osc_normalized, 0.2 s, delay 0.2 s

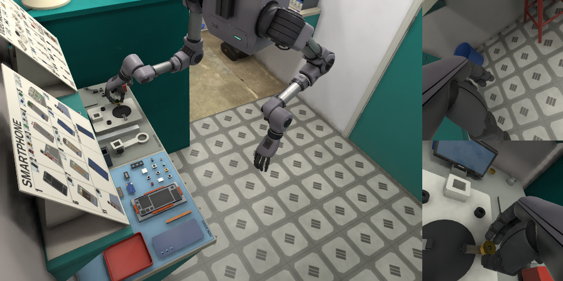R 411 -381 900, 0 0 -100, 75 -66 0, 24, tips 12 27 125, 22 65 126, 5 66 126, -12 43 56, -28 40 51. L 82 305 826, -33 10 -94, -94 8 34, 96, tips 15 12 123, 26 -105 124, 5 -106 125, -16 -106 122, -40 -102 103. Base. Camera 899 721 1857, -50 -46 -73, -72 69 5

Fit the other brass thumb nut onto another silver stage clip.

[0.001, -0.004, 0.096, 0.000, 0.000, 0.000, 0.17, 0.000, 0.000, 0.000, 0.000, 0.000, 0.000, 0.000, 0.000, 0.000, 0.001, -0.006, 0.020, -0.004, -0.003, 0.013, 0.000, 0.000, 0.000, 0.000, 0.000, 0.000, -1.00, 0.000, 0.000, 0.000, 0.000, 0.000, 0.000, 0.000, 0.000, 0.000, 0.000, 0.000, 0.000, 0.000, 0.000, 0.000, 0.000, 0.000, 0.000]
